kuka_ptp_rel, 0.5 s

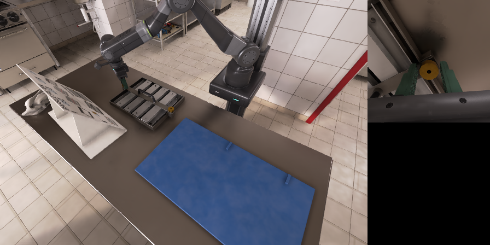R joints 42 58 54 0 69 -18, 504 -488 928, 0 0 -100, -41 -91 0, 36. Torso joints 480. Base. Camera 923 223 1510, -51 -37 -78, -57 82 -2

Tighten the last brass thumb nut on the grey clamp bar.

PTP_REL {A1 0.15, A2 -0.17, A3 0.39, A4 0.31, A5 -0.68, A6 -59.15}
